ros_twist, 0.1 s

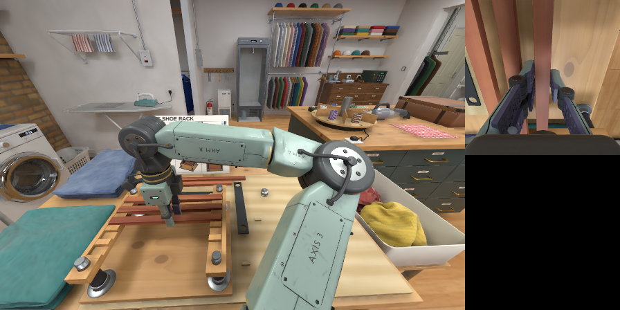R 560 48 134, 0 0 -100, -96 27 0, 19. Base. Camera 241 -28 510, 81 -26 -52, -31 -95 0

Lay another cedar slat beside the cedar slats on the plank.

twist: {linear: {x: 0.009, y: -0.003, z: -0.009}, angular: {x: 0.05, y: -0.02, z: 0.00}}
gripper: {position: 0.033}
cmd_vel: {linear: {x: 0.000, y: 0.000}, angular: {z: 0.00}}
